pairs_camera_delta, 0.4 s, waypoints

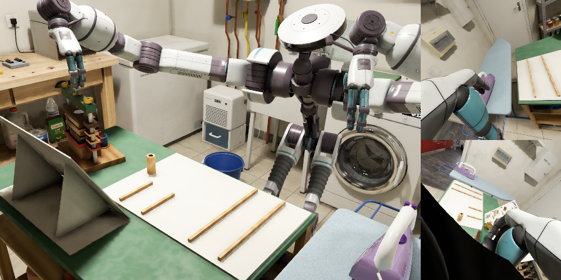R -457 -206 1270, -3 90 44, 46 40 -79, 45, tips 21 26 153, 34 91 155, 9 91 154. L 401 -72 1074, -3 90 44, 18 -43 88, 119, tips 21 14 152, 30 -130 154, 6 -130 154. Camera 684, 3 -90 -44

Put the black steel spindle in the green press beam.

R: position x=+1 y=+1 z=+0 rotation rx=+0.1 ry=+0.1 rz=+0.0 grip=-15 thumb thumb_x=+3 thumb_y=+17 thumb_z=-3 index index_x=-1 index_y=-9 index_z=-2 middle middle_x=+0 middle_y=-7 middle_z=-2 | L: position x=+0 y=+0 z=+0
